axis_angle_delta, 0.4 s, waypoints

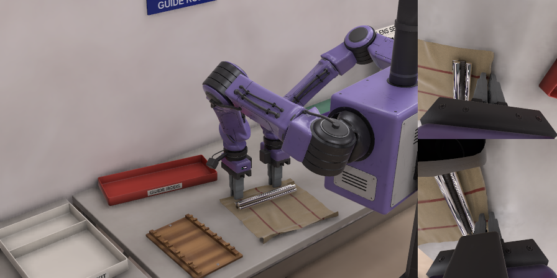R 457 -58 813, -6 2 -100, 96 -28 -6, 10. L 495 71 813, -5 1 -100, 96 -28 -5, 9. Base. Camera -582 1209 1815, 64 -61 -46, -70 -72 -2

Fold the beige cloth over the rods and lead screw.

right position: -0.5 0.1 -0.1; rotation: 0.05 0.99 -0.10 0.1; gripper: 0.7
left position: -0.4 0.1 -0.1; rotation: -0.17 0.99 -0.02 0.1; gripper: 0.6
base: 0.0 0.0 0.0
